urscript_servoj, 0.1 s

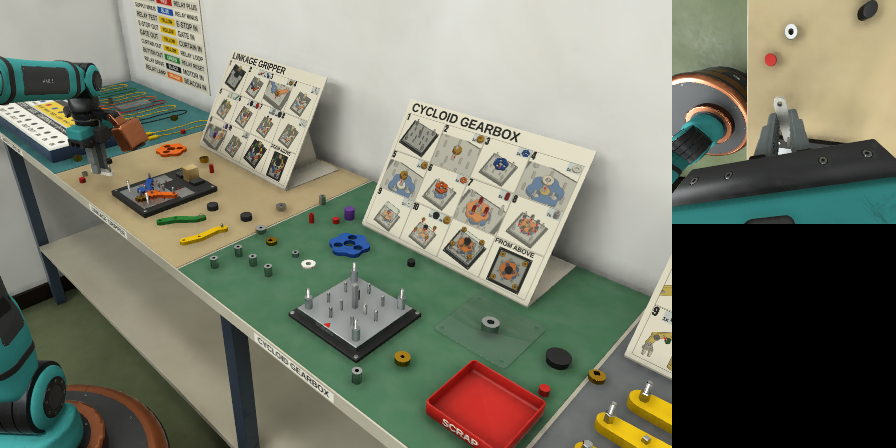R joints -24 -6 112 0 74 111, 538 210 905, 0 -1 -100, 100 5 0, 15. Base. Camera -370 -927 1498, 77 39 -50, 45 -89 0
servoj([-0.4158, -0.1106, 1.9560, -0.0053, 1.2959, 1.9395])
rq_move(221)
set_base([0.000, 0.000, 0.0000])

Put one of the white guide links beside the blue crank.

servoj([-0.3905, -0.1216, 1.9300, -0.0044, 1.3245, 1.7393])
rq_move(254)
